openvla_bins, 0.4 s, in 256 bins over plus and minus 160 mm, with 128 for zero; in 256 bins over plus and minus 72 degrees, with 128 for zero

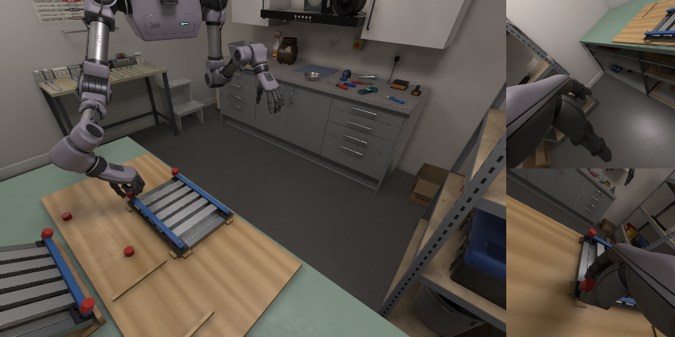R -418 81 826, -3 81 59, 85 -29 44, 22, tips 15 27 125, 22 64 125, 5 64 125, -11 40 66, -27 38 59. L 54 -278 1083, -2 80 60, -55 -50 66, 96, tips 15 12 123, 26 -105 124, 5 -106 125, -16 -106 122, -40 -102 103. Base. Camera 634, 2 -80 -60

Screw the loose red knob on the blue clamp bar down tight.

129 127 129 126 197 178 9 129 140 125 128 124 126 128 124 126 128 128 126 128 128 125 128 128 128 128 128 128 255 128 128 128 128 128 128 128 128 128 128 128 128 128 128 128 128 128 128
